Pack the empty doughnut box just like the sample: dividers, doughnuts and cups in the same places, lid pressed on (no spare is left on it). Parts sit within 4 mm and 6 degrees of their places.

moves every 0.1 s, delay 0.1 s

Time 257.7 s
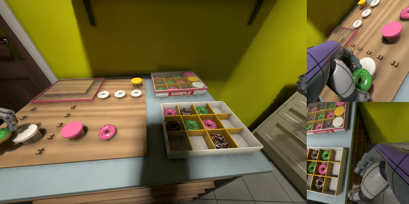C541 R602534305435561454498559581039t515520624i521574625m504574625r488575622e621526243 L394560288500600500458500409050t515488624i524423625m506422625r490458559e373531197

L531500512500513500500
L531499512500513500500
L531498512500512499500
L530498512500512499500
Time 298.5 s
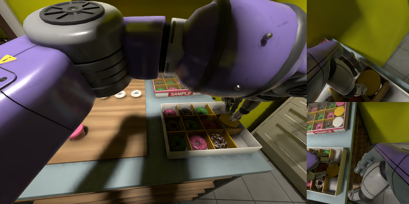C541 R601535305435561454498559581039t515520624i521574625m504574625r488575622e621526242 L558560308501600500463501407028t515474625i523431626m506432625r490460566e473509288

L462498506500513500500t500506500i500495500m500495500e452498511
L462499506499513500500t500502500i500499500m500498500
L462499506499513501500t500507500i500493500m500493500
L461500507499513501500t500501500i500499500m500499500
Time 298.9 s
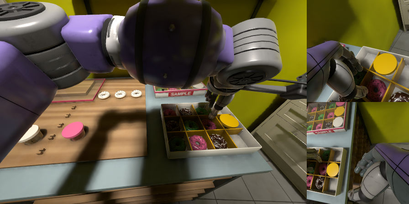C541 R602536305435561454498559581039t515520624i521574625m504574625r488575622e621526242 L542560311501600500446500416036t515479625i523428626m506427625r490460566e452510292

L462500506500513500500t500506500i500494500m500494500
L463500505500513500500t500501500i500499500m500499500e455505497
L462499505500513500500t500507500i500494500m500494500
L462498504499513501500t500501500i500499500m500499500
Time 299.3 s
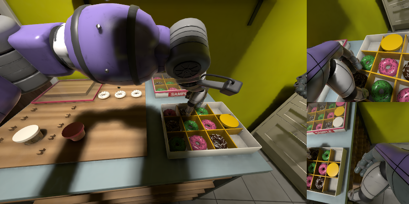C541 R602536305435561454498559581039t515520624i521574625m504574625r488575622e621526242 L526560313501600501431501428045t515483625i524423626m506423625r490460566e432513291

L463498502499513501500t500506500i500494500m500494500
L463498501500514500500t500501500i500498500m500499500
L461499501500514500500t500507500i500493500m500494500
L460499500499513501500t500502500i500498500m500498500e462507483
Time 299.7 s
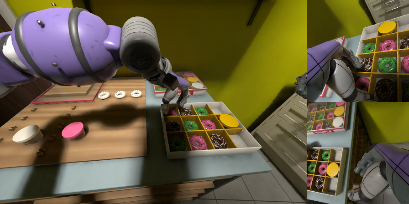C541 R602536305435561454498559581039t515520624i521574625m504574625r488575622e621526242 L509559314501600501418501443055t515488625i524418626m506418625r490460566e415518286

L461499499499511501500t500507500i500494500m500493500
L461499498500510500500t501508500i500493500m500492500
L462500496500508500500
L463500495499507501500
